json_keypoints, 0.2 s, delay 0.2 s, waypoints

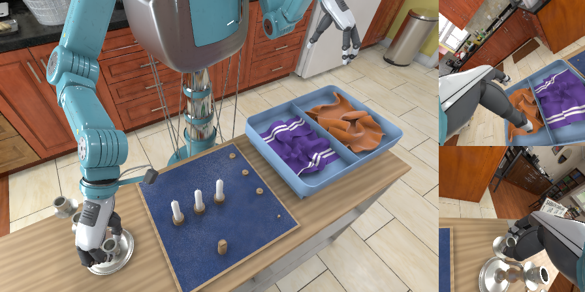R 423 -593 186, 1 1 -100, 46 -89 0, 20, tips 16 30 124, 24 63 125, 6 66 125. L 448 127 372, 0 0 -100, -100 0 0, 96, tips 15 12 123, 21 -106 124, 4 -106 125. Base. Camera 702 -559 713, -46 46 -75, 70 72 2
{"right": {"points": [421.7, -594.2, 306.0, 413.6, -575.8, 186.0, 431.8, -610.9, 185.9], "thumb": [15.9, 30.0, 123.9], "index": [24.2, 62.7, 125.5], "middle": [6.3, 66.3, 124.9]}, "left": {"points": [448.5, 126.5, 491.6, 390.4, 126.6, 371.6, 506.4, 126.6, 371.6], "thumb": [15.1, 12.0, 123.1], "index": [21.2, -105.7, 124.2], "middle": [4.1, -106.2, 125.3]}, "base": [0.0, 0.0, 0.000]}

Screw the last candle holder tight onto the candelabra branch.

{"right": {"points": [420.1, -592.7, 305.0, 424.9, -581.6, 185.0, 416.1, -603.7, 185.0], "thumb": [17.3, 42.9, 120.0], "index": [22.5, 55.4, 123.4], "middle": [6.5, 59.0, 122.7]}, "left": {"points": [448.4, 126.7, 492.3, 390.4, 126.7, 372.3, 506.4, 126.7, 372.3]}, "base": [0.2, 0.2, 0.000]}
